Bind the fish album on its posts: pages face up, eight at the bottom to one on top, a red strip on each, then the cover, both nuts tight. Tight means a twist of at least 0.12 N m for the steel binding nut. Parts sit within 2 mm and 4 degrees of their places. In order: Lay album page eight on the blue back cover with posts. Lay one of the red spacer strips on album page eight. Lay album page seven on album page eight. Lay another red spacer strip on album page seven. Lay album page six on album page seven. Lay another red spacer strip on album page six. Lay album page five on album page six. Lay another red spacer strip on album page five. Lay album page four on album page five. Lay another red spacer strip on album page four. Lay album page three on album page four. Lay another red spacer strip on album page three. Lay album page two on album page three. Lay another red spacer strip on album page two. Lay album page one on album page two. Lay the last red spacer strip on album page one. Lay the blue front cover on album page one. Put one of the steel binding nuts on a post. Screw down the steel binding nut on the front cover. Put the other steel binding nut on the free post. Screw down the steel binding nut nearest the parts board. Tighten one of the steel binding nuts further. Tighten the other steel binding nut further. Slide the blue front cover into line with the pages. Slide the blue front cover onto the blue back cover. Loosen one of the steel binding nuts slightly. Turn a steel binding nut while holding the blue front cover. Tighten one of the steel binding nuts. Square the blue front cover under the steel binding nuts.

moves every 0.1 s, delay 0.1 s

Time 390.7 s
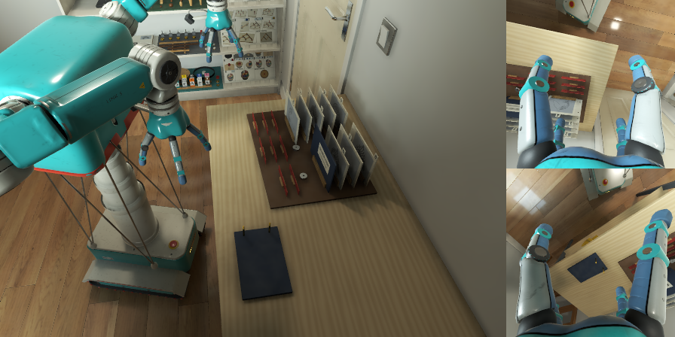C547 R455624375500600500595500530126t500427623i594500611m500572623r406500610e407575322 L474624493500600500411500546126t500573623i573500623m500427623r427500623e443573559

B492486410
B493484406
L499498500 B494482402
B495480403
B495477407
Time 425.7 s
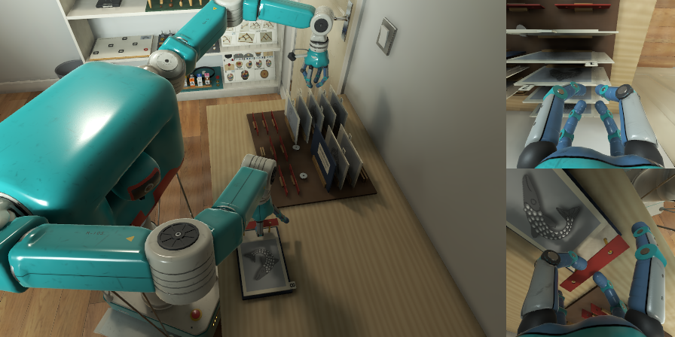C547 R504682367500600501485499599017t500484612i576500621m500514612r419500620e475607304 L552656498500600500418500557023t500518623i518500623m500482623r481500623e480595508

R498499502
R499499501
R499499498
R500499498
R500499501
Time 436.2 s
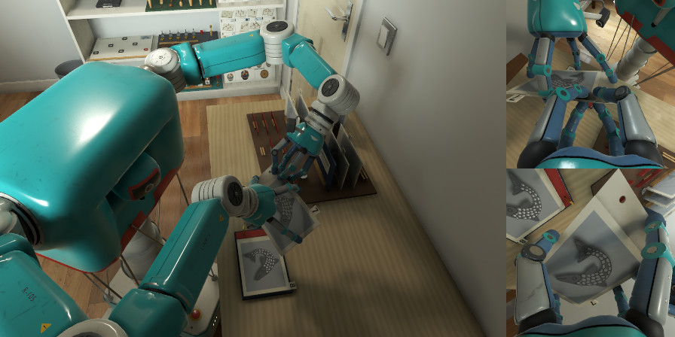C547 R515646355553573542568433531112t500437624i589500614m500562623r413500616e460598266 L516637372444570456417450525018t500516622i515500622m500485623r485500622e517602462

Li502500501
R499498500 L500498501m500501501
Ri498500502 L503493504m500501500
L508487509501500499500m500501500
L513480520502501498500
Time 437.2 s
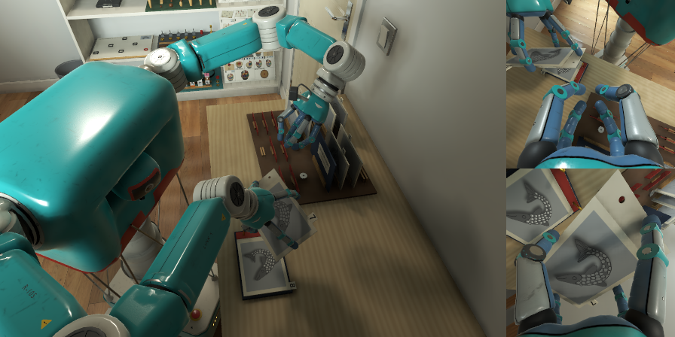C547 R513649352548580536575441531112t500437624i586500616m500562623r414500616e460597267 L521631396449581471415456528023t500518623i518500623m500482623r482500623e512596472

R482531480486512524500 L482518556512511489500t500495498i491500496m500508497r508500497e478493535
R482533479486512525500 L481518556512511489500t500502501i501500501m500498501r498500501e476493533
R483535481486511524500 L481518556512511489500t500501501i503500501e474494532
R484536483487510521500 L481518556513511490500e472495531
R489530488491507515500 L482518556513511490500i503500501m500498501
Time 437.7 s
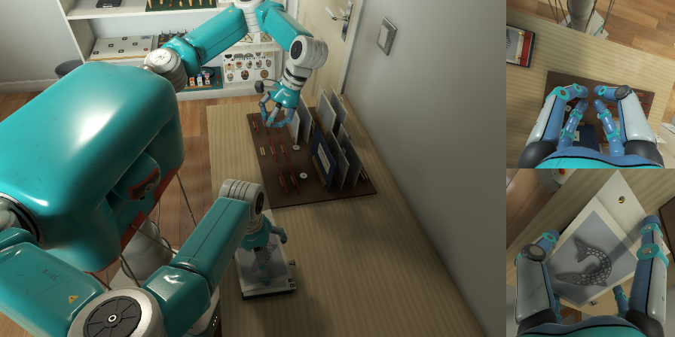C547 R503669341512599507597487521112t500437624i586500616m500562623r414500616e465598275 L512642428465594500414467538019t500516623i515500623m500485622r484500622e499592491

R493522493495504509500 L482519556512512489500
R497511497 L482523557512512489500
R499503500 L482529558512510490500
L486539554510509491500
L492546547508507492500
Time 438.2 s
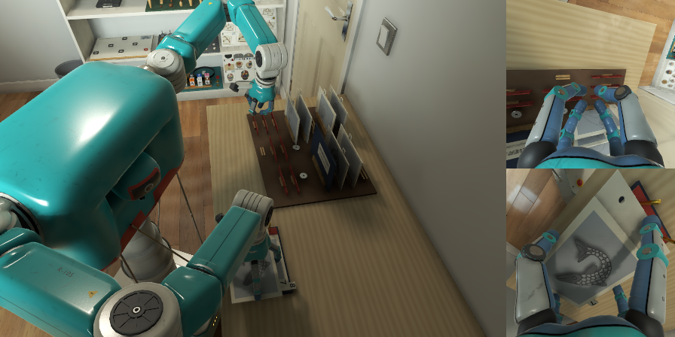C547 R501678338500600500599500516112t500437624i586500616m500562623r414500616e468604278 L503657460487595528417474549020t500516623i517500623m500483623r483500623e479591508

L498544534505504495500
L502537521502502498500
L502524511
L501511505
L500503502
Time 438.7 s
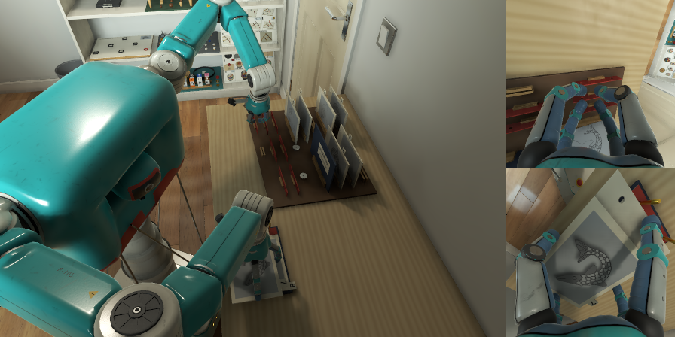C547 R501678338500600500599500516112t500437624i586500616m500562623r414500616e468604278 L502677474494594534419475553020t500516623i517500623m500483623r483500623e472593512

R499498500
hold
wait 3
L500498499
hold
hold
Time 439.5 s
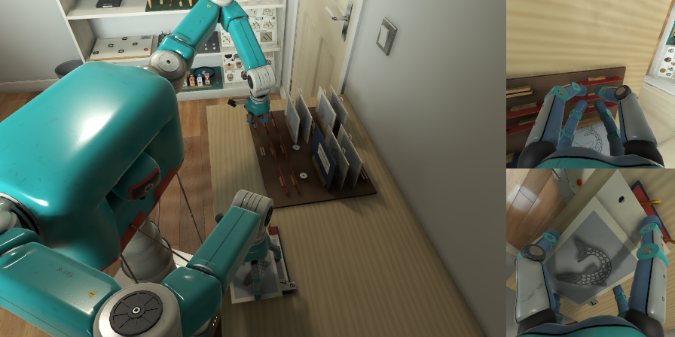C547 R501678338500600500599500516112t500437624i586500616m500562623r414500616e468604278 L503678474494594534418476553020t500516623i517500623m500483623r483500623e472593512

L499498500
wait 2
R501498503500501500500
R504499507
R508500512
R510501517499500499500
R510501517
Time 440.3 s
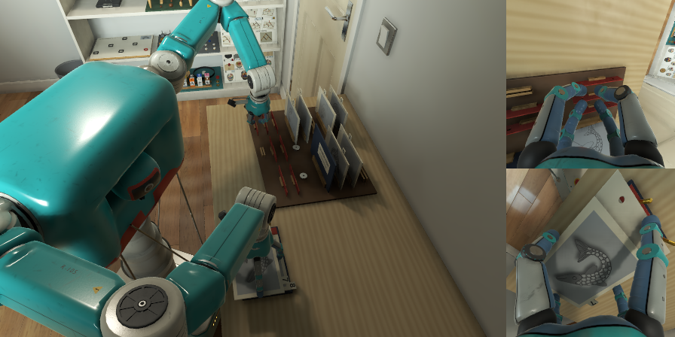C547 R503679341500600500599500516112t500437624i586500616m500562623r414500616e469604281 L502677474494594534418476553020t500516623i517500623m500483623r483500623e472593512

R509500514
R506499508500501500500
R502499503
R500500500500500499500
R498501499
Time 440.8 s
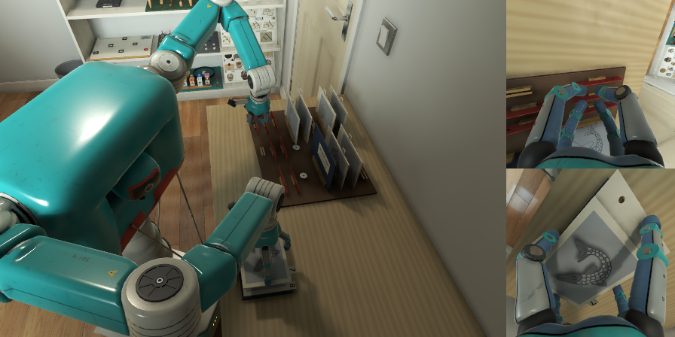C547 R507680347501600499599500515112t500437624i586500616m500562623r414500616e472606288 L502677474494594534418476553020t500516623i517500623m500483623r483500623e472593512

R498500501
R499499503
R500499501
R500498498
R500498500
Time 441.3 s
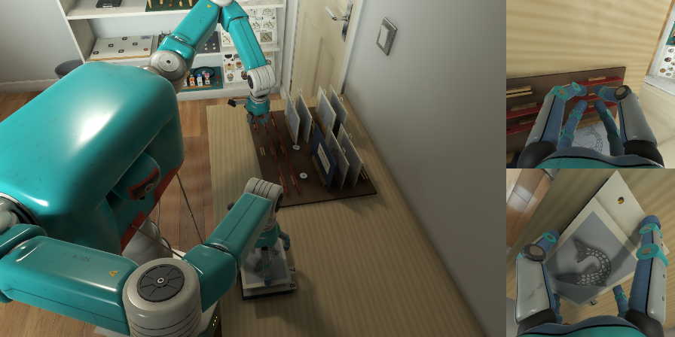C547 R507681347501600499599499515112t500437624i586500617m500562623r414500616e472607288 L502677474494594534418476553020t500516623i517500623m500483623r483500623e472593512

R500499503
R500499501
R500499498
hold
R499500501
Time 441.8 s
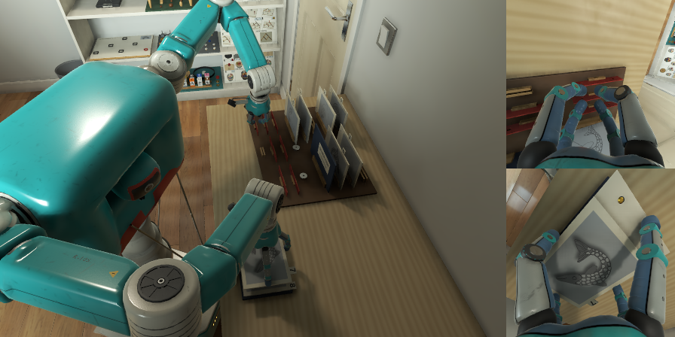C547 R507681347501600499599499515112t500437624i586500617m500562623r414500616e472607288 L502677474494594534418476553020t500516623i517500623m500483623r483500623e472593512

hold
R499499501
hold
R499498500
R499499500
R499500500e500497501
R500502500
